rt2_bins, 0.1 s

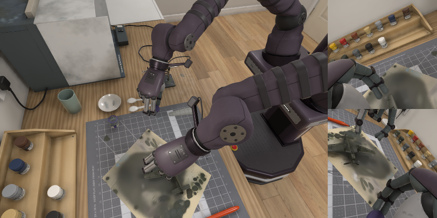R 737 41 77, 2 3 -100, 64 77 3, 27, tips 15 20 139, 24 62 140, 6 63 140, -9 34 60, -22 33 54. L 759 257 107, 4 -18 -98, -98 -18 -1, 56, tips 15 -7 140, 23 -78 140, 6 -77 141, -9 -32 70, -22 -32 63. Camera 827 453 634, -17 -57 -80, -97 26 2

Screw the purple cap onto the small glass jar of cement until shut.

0 118 120 142 128 128 128 228 128 128 128 128 128 128 128 128 128 128 128 128 128 128 128 138 113 129 108 125 129 131 128 128 128 128 128 128 128 128 128 128 128 128 128 128 128
